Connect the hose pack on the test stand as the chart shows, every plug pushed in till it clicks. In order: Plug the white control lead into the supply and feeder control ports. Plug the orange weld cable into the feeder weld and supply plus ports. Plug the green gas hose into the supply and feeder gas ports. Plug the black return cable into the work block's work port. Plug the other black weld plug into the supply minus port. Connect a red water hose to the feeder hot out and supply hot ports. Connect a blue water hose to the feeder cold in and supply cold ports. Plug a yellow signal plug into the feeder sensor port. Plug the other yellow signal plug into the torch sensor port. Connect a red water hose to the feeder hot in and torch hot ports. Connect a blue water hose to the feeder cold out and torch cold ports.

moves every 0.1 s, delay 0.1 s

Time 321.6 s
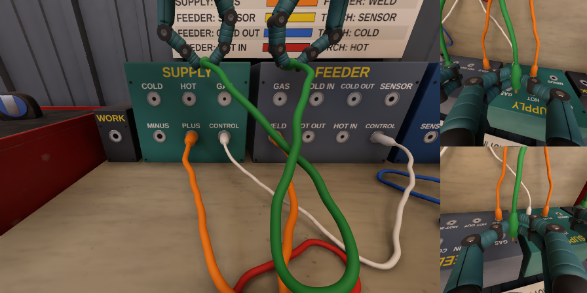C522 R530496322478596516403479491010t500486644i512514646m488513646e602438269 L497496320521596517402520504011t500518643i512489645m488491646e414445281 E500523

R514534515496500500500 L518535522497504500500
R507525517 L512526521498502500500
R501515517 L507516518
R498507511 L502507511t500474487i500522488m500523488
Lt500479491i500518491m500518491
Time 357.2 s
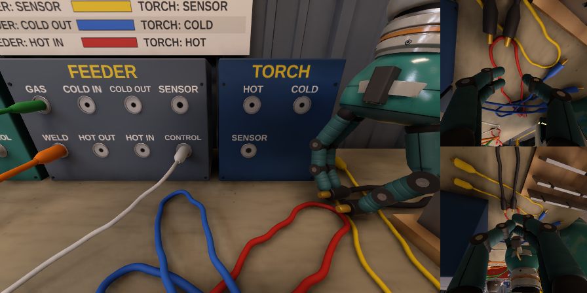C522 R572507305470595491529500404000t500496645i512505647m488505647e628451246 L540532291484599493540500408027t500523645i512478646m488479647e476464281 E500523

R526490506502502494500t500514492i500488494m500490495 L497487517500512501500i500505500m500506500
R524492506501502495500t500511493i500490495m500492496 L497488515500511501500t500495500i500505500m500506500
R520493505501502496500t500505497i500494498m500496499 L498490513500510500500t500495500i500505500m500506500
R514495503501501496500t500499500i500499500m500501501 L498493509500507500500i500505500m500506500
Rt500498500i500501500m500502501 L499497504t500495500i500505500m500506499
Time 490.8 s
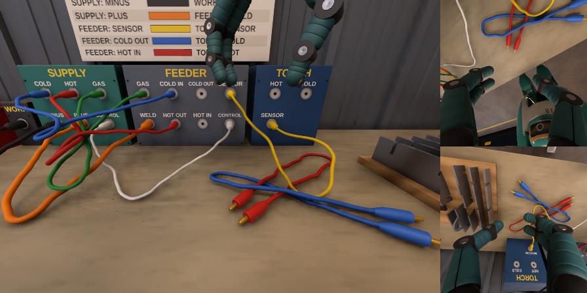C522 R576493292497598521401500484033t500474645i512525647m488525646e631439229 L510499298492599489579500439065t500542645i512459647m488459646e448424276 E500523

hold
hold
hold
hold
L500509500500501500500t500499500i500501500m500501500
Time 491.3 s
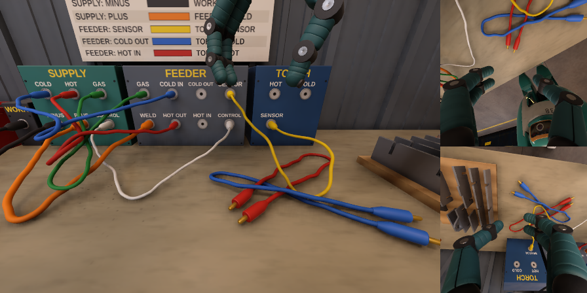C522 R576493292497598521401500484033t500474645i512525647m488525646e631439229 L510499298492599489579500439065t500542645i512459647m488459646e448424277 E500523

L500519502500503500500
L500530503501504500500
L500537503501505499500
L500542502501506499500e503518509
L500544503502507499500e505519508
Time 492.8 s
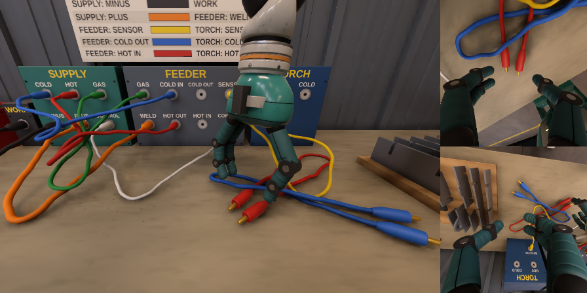C522 R576494292497598521401500484033t500474645i512525647m488525646e631440229 L510538301493600494566500425064t500541645i512460647m488460646e452443284 E500523

L499523500504500496500
L501520502503500496500e501507502
L503516504502500497500
L506509506
L507504507
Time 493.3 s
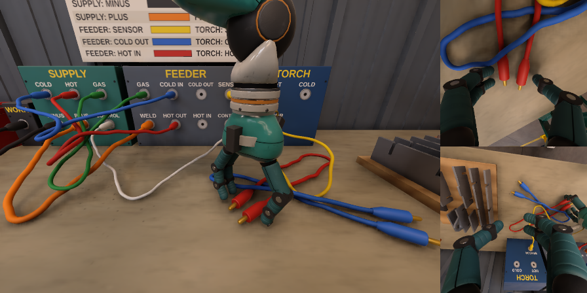C522 R576493292497598521401500484033t500474645i512525647m488525646e631440229 L511548302500600499566500425064t500541645i512460647m488460647e451447286 E500523

L506501504
hold
hold
Lt500496500i500504500m500504500
Lt500495500i500505500m500505500
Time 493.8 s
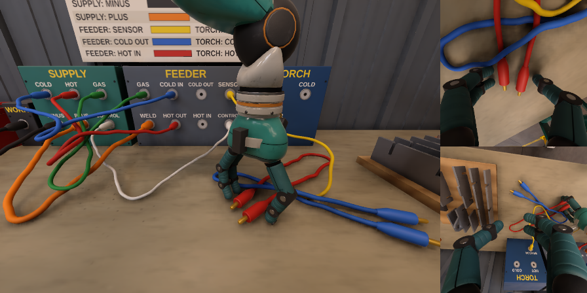C522 R576493292497598521401500484033t500474645i512525647m488525646e631440229 L513549303500600500566500425064t500541645i512459647m488460647e453449286 E500523

Lt500495500m500505500
Lt500495500i500505500m500505500
Lt500495500i500505500m500505500
Lt500495500i500505500m500505500
Lt500495500i500505500m500505500
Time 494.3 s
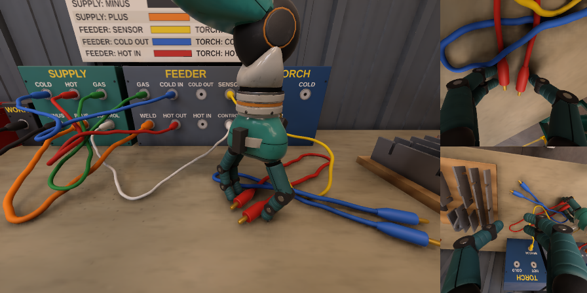C522 R576493292497598521401500484033t500474645i512525647m488525646e631440229 L513549303500600500566500425050t500534646i512465647m488467647e453449286 E500523

Lt500495500i500505500m500505500
Lt500495500i500505500m500505500
Lt500495500i500506500m500505500
Lt500495500i500506500m500505500
Lt500499500i500501500m500501500
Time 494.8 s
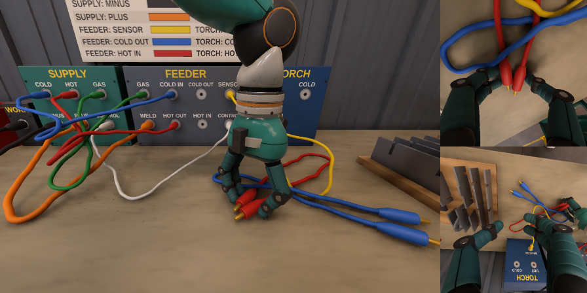C522 R576493292497598521401500484033t500474645i512525647m488525646e631440229 L513549303500600500566500425039t500527646i512470647m488473647e453449286 E500523

L500500500t500495499i500504499m500504499
Lt500491497i500507498m500507498
Lt500487496i500510497m500510497
Lm500509498
hold
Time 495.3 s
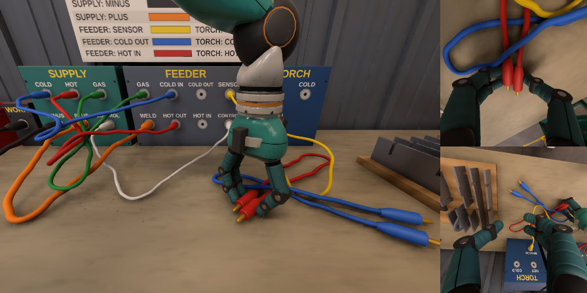C522 R576493292497598521401500484033t500474645i512525647m488525646e631440229 L513549303500600500566500425032t500524645i512474646m488475646e453448286 E500523

Li500507499
hold
hold
Lt500490497m500509498
hold
hold
Li500507498
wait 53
L493500495500501500500
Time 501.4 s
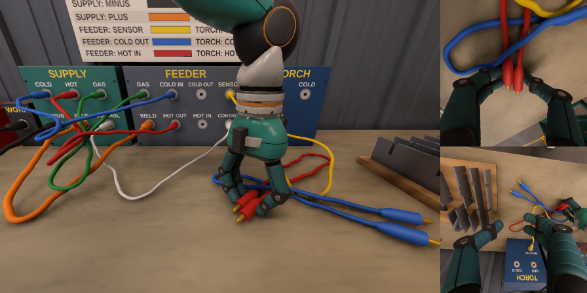C522 R576493292497598521401500484033t500474645i512525647m488525646e631440229 L513548303500600500566500425032t500524645i512474646m488475646e453448286 E500523

L486500489500503500500
L481500485501504500500
L479500484500505500500
L479500484500506500500
L478501485500507500500e484489498
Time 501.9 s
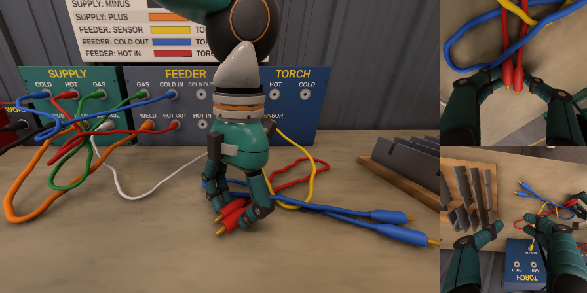C522 R576493292497598521401500484033t500474645i512525647m488525646e631440229 L504548297500600500561500421032t500524645i512474646m488476646e447445286 E500523

L476501486500508500500e483490497
L474500487499509500500e480492497
L472500488500511500500
L471501489500512500500
L471500491500513501500t500490497i500507498
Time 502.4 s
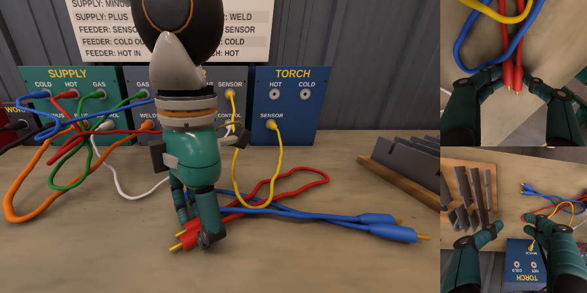C522 R576493292497598520401500484033t500474645i512525647m488525646e631439229 L490548289500600501547500412030t500523645i512475646m488477646e436439284 E500523

L471501491499513501500i500507499
L474501492499512500500
L479501494500510500500
L488501496
L496501498500502501500m500508498
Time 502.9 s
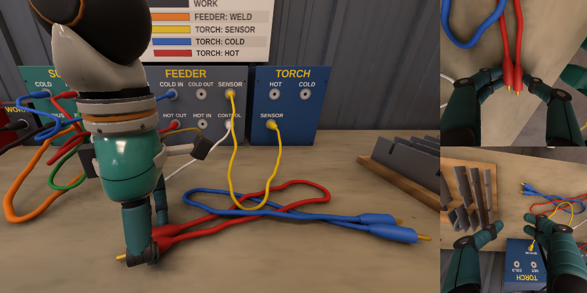C522 R576493292497598521401500484033t500474645i512525647m488525646e631440229 L477548285501600500527500404030t500522645i512475646m488477646e424438282 E500523

Li500508498
hold
hold
hold
hold
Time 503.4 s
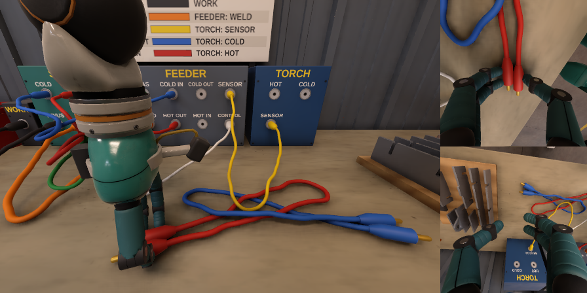C522 R576493292497598521401500484033t500474645i512525647m488525646e631439229 L477548285500600500526500404031t500523645i512474646m488476646e423437281 E500523

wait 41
Li500509497
hold
L498501500t500485495i500513496m500513497
L490501499500502500500t500474489i500521493m500521493
L480501497500504500500t500468484i500527490m500527490e485496494
L473501496500505500500t500468484e479495492
L470501496500505500500t500468484e475497490
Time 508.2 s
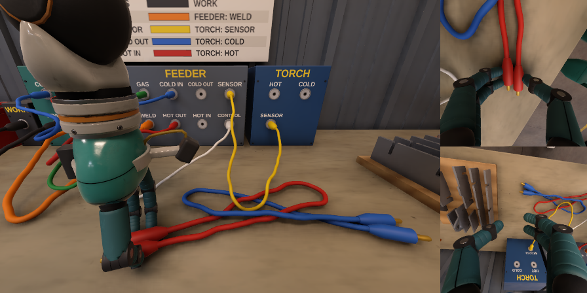C522 R576493292497598521401500484033t500474645i512525647m488525646e631440229 L473548284500600500523500403029t500522645i512475646m488477646e420437280 E500523

L469503496500505500500t500472487e469504489
L467506496499504501500t500478490i500519493m500521492e466511489
L466508497499503501500t500482492i500516495m500518494e467512488
L466509497499503501500t500487495i500512496m500515495e469514487
L466509497499502502500t500490497i500509498m500512497e469514485
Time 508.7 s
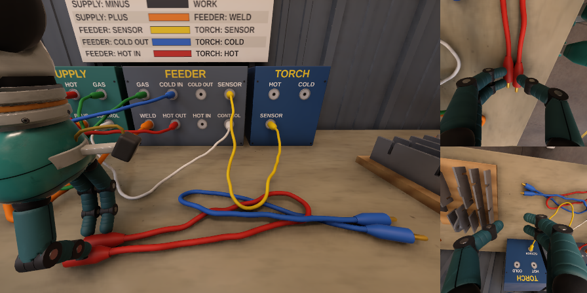C522 R576494292497598520401500484033t500474645i512525647m488525646e631440229 L458546283502600501515501401016t500513641i512481645m488481645e403437273 E500523

L467510497499502502500t500494499i500506499m500509498e472513485
L468509498t500498500i500502500m500505499e473512483
L469509498499501501500t500501501i500499501m500502500e474513482
L472508498499501501500t500502501i500499501m500501500
L477507499t500501501
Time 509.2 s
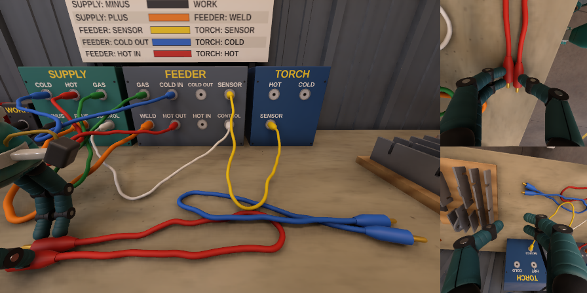C522 R576494292496598521401500484033t500474645i512525647m488525646e631440229 L443547282501600501510501401019t500516643i512479645m488479646e387442263 E500523

L486507499t500500501i500502499m500502499
Lt500499500i500501499m500501499
Lt500500499i500500499m500500499
Lt500502500i500499500m500499500
Lt500505501i500497500m500498500
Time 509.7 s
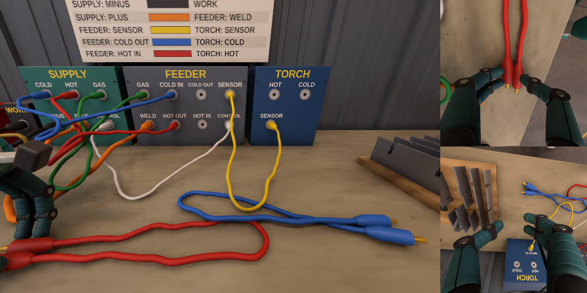C522 R576494292497598521401500484033t500474645i512525647m488525646e631440229 L438547281501600500510500400027t500519643i512475646m488475647e383442259 E500523

Lt500512502i500491500m500493500
Lt500514502i500490500m500492500
Lt500513501
Lt500505501i500499501m500498500
L501498501500500501500t500500501i500502500
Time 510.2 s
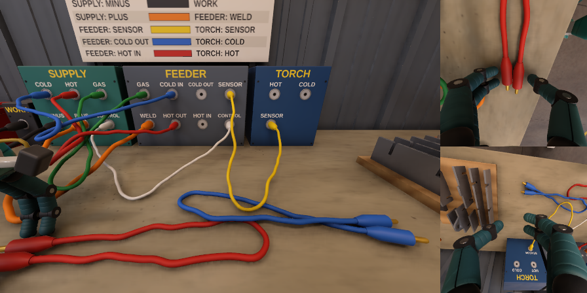C522 R576493292497598521401500484033t500474645i512525647m488525646e631440229 L437548281500600500510500400050t500534645i512466646m488467647e383443259 E500523

L503491501500500503500t500498500i500503500
L505484501499500506500
L507479500499500508500
L508477501499500508500
L508479501499500507500
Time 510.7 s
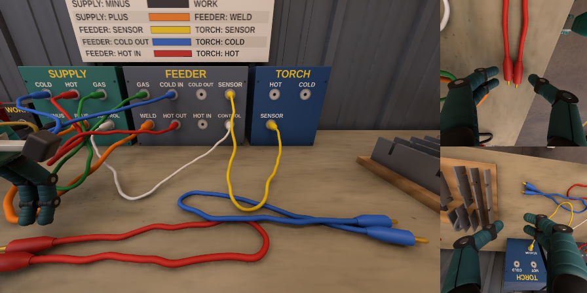C522 R576493292497598521401500484033t500474645i512525647m488525646e631440229 L439542282492600499510500400049t500534645i512467646m488467647e387439261 E500523

L506485501499500505500
L503492500500500503500
hold
hold
hold
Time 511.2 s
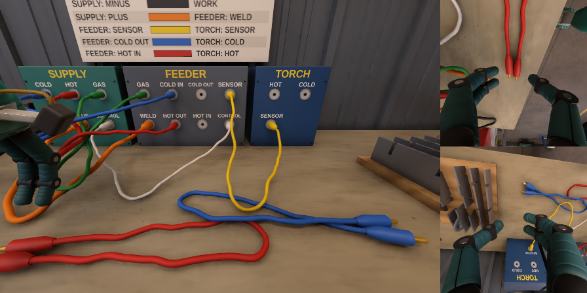C522 R576494292497598521401500484033t500474645i512525647m488525646e631440229 L441535282484599499510501400049t500534645i512467646m488467647e392435263 E500523

hold
R491503500500497500500i500499500 L492494500499504500500t500495500i500505500m500505500
R480506499500493500500t500504499i500496499m500497499 L484486500499509500500
R467509498500488500500t500501501i500499500m500499500 L473479499500518501500t500495500m500505500e475493469
R458512498499485500500t500504499i500496499m500496499 L465474499500527501500t500495500i500505500m500505500e469494458
R448515497499482500500t500499500i500501500m500501500 L459472499500535502500t500492498i500506499m500506499e463501447
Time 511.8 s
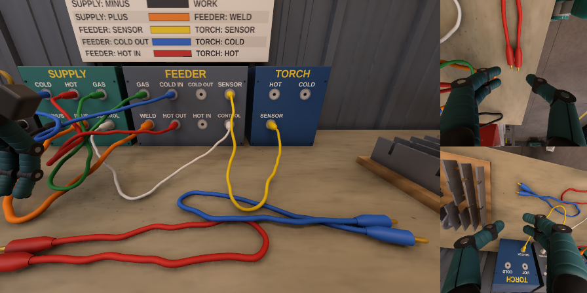C522 R568496292495598520403500474030t500476645i512523646m488523646e629439234 L435530282484599501495500400041t500529645i512472646m488471647e385433256 E500523

R441516497500479500500t500499500m500501500 L456471499500540502500t500498500i500502500m500503500e462510440
R440516497500479500500m500501501 L456473499500542502500t500493498i500505499m500506499
R442516496500480500500 L458474499500542502500t500502501i500499501m500499500
R444517497500480500500e461502543 L459476499500541502500
R444516497499480500500e457502540 L459475499501540502500
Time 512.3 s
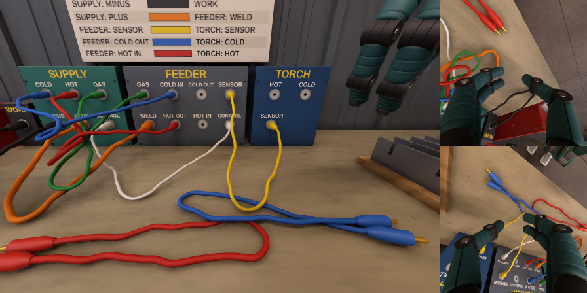C522 R538504290489598516419500441031t500475645i512523646m488524647e614438258 L412515282488598513430501428028t500522644i512477646m488477646e367440224 E500523

R444515497499480500500e454504537 L458475499501540502500i500499500
R443516497500480500500e452508534 L458475499500541502500
R442517498500479501500e449511531 L459476499500538501500e497523475
R440516498500478501500 L460475499501532501500e499518483
R439517497500478500500 L465479499500524501500e499511491
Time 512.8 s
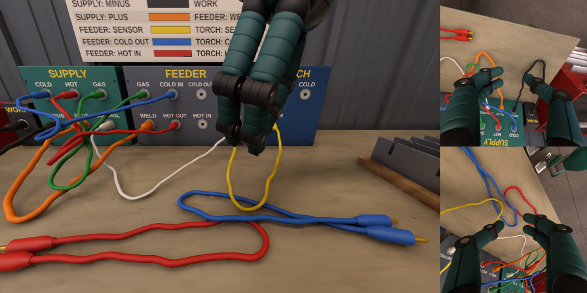C522 R507513289484598510447500415031t500475645i512523646m488523647e588441278 L390501282499598520400501493034t500526645i512475647m488475646e362454202 E500523

R438516496500478500500 L473483500500515501500
R438517496500478500500 L483490500500507501500
R438519497500478500500 L493497500
R438518497500479500500
R439519497500479501500e441520497 L500500501500500500500
